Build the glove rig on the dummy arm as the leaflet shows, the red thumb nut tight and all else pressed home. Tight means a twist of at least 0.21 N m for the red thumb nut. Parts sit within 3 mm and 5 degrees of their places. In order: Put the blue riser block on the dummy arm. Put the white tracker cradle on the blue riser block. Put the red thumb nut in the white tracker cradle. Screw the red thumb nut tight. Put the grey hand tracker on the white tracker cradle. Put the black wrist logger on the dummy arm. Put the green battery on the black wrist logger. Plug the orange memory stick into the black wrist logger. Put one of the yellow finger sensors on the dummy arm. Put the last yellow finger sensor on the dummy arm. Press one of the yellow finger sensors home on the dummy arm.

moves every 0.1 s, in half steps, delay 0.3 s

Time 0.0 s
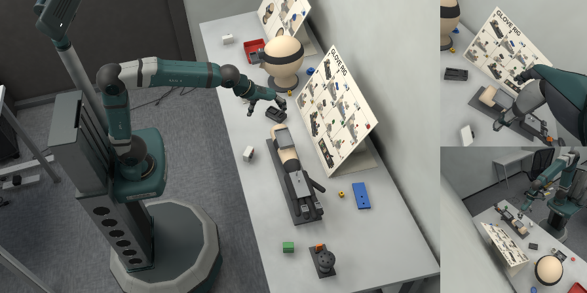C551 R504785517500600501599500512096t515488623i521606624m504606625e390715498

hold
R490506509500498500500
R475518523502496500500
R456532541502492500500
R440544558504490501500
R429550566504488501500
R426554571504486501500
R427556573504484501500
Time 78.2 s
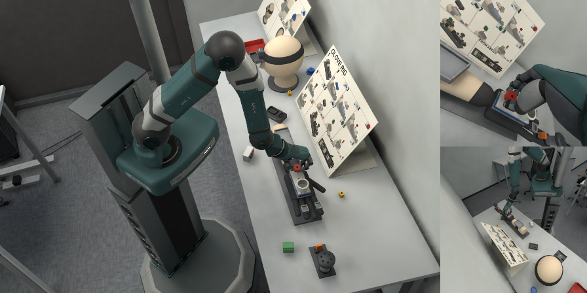C551 R527810471501600501600499507018t515529624i524561625m506563625e481671463

R498504499505506495500
R496506499503506497500
R498506499502502500500
R500508500
R500508500
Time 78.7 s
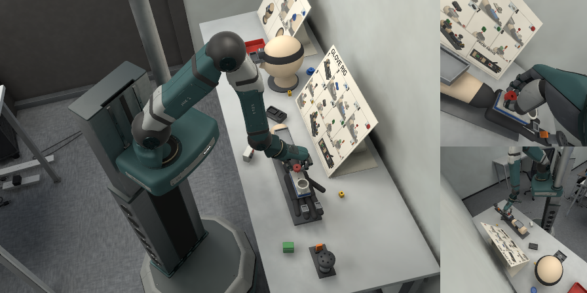C551 R527810471503600503600497504018t515529624i524561625m506563625e482672463

R500508498
R500510498
hold
hold
hold
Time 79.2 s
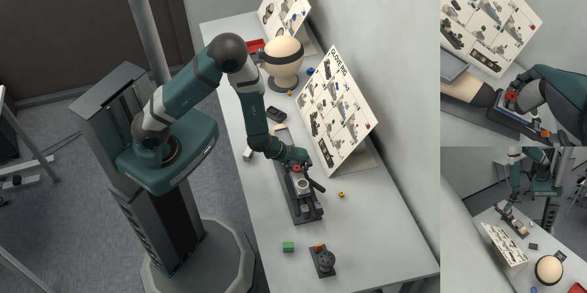C551 R527811471503600503600497504018t515529624i524560625m506562624e483673463

hold
hold
R500500498
R500492498
R500492498
R500494500
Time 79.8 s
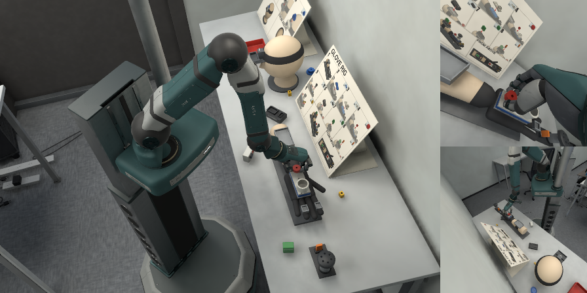C551 R527811471503600503600497504018t515529624i524560625m506562624e483673463

hold
hold
hold
hold
R502500500504504499500
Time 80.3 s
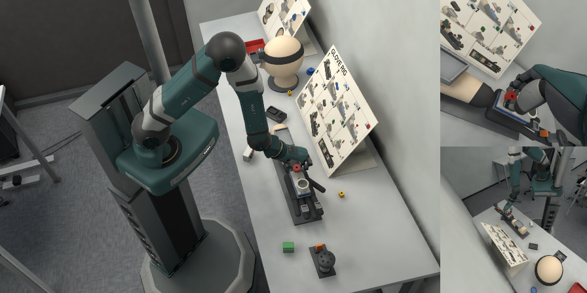C551 R527810471503600503600497504018t515529624i524560625m506563624e482672463

R503502497506508501500
R501504498
R500506498502502500500
R500506500
R500508500
R500508500
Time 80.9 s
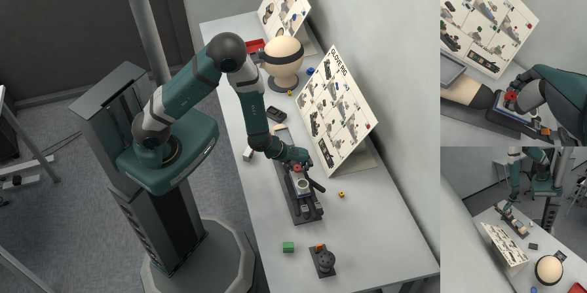C551 R527810470503600506600497500018t515529624i524560625m506563624e482672463

R500510500
hold
hold
hold
hold
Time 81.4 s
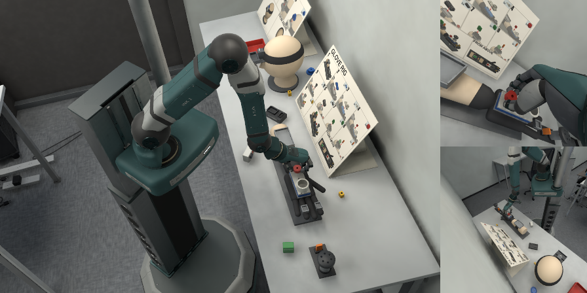C551 R527811470504600506600496500018t515529624i524560625m506563624e483673463

hold
R498500500
R498492500
R500492500
hold
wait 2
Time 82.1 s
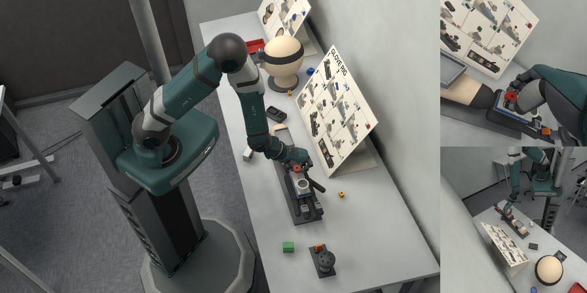C551 R527810470503600506600497500018t515529624i524560625m506563624e482672463

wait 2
R498502499
R496504499502502500500
R496506499
R498506500
R500506500
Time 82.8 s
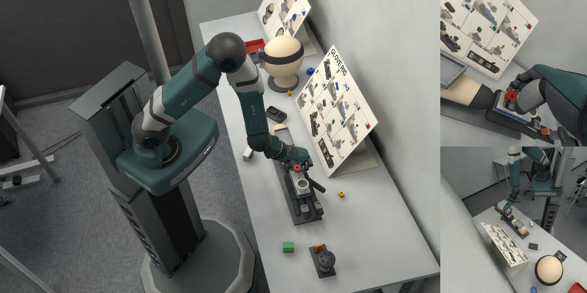C551 R527810470503600506600497500018t515529624i524560625m506563624e482672462

R500506500
R500508500
R500508500
hold
hold
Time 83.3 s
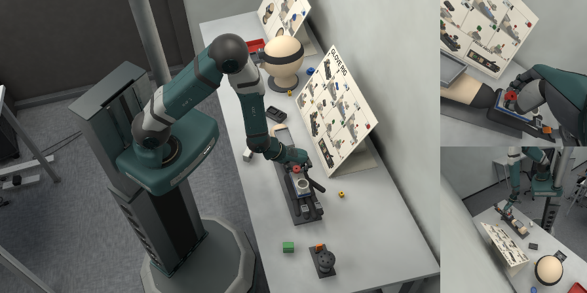C551 R527812470504600507600497499018t515529624i524560625m506563624e483673463

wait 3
Rt501513496i499494498m500494498
Rt501500500i500499500m500499500
Rt500498500i500502500m500502500
Rt500496500i500504500m500504500
Rt500490500i500511500m500511500
Rt500479500i500521500m500523500
Rt500483500i499521500m500518500
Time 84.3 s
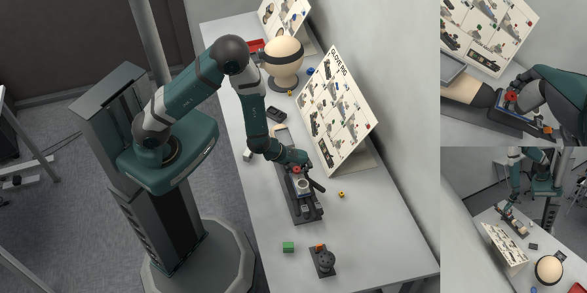C551 R527812470504600507600497499022t515527624i524562625m506565625e484674463

Rt500490500i499513500m500510500
hold
hold
hold
hold
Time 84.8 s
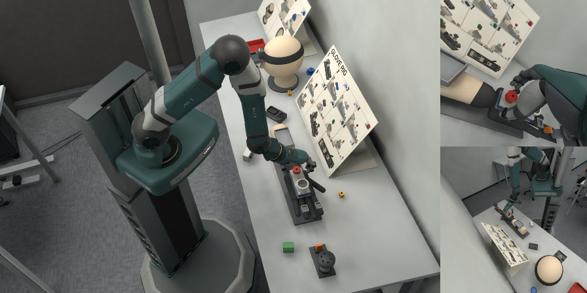C551 R527813470503600507600497499063t515508624i523586626m506586625e484674463

R508500492497496503500
R524498478489490505500
R533498476487490505500
R532498486493494504500
R520498506499496502500
R505498521500494500500
R499498529500492500500
